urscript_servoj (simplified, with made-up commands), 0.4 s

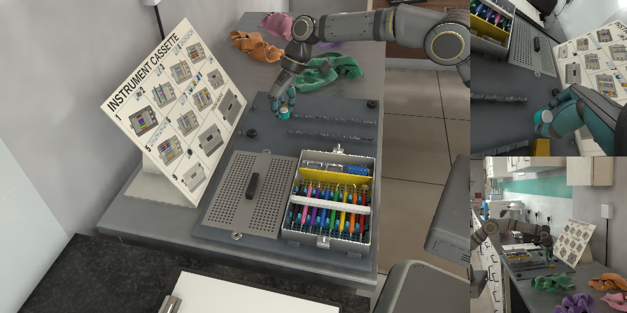R joints 4 41 3 62 28 66 -75, 593 63 50, -5 -10 -99, 43 89 -11, 13, tips 13 20 105, 13 56 105, 6 37 53. Torso joints 480. Base. Camera 189 779 642, 48 -57 -67, -82 -56 -11
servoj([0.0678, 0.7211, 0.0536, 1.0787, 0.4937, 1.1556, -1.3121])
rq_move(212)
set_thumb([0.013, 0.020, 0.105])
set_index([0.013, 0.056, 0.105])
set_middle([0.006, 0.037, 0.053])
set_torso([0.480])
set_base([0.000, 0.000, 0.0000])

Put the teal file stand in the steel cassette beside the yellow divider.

servoj([0.0170, 0.8286, 0.0742, 0.7944, 0.3741, 1.4585, -1.4490])
rq_move(255)
set_thumb([0.014, 0.031, 0.102])
set_index([0.014, 0.046, 0.103])
